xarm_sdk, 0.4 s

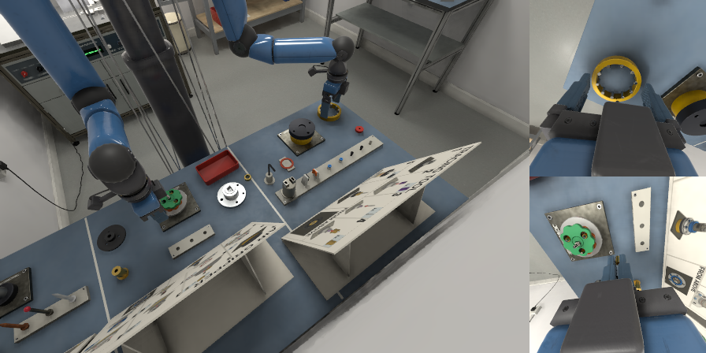R 455 -215 106, 0 0 -100, 100 -1 0, 8. L 351 492 38, 0 0 -100, 37 -93 0, 94. Base. Camera 862 -121 680, -50 28 -82, 56 83 -5
right.set_servo_cartesian([454.6, -214.8, 105.9, 179.9, 0.1, 89.2])
right.set_gripper_position(72)
left.set_servo_cartesian([351.4, 491.7, 37.5, -179.9, -0.1, 21.6])
left.set_gripper_position(850)
base.move(0.0, 0.0, 0.0)

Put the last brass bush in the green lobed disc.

right.set_servo_cartesian([404.0, -203.9, 105.6, 180.1, 0.0, 89.1])
right.set_gripper_position(0)
left.set_servo_cartesian([351.5, 491.7, 37.6, -179.9, -0.1, 21.6])
base.move(0.1, 0.0, 0.0)
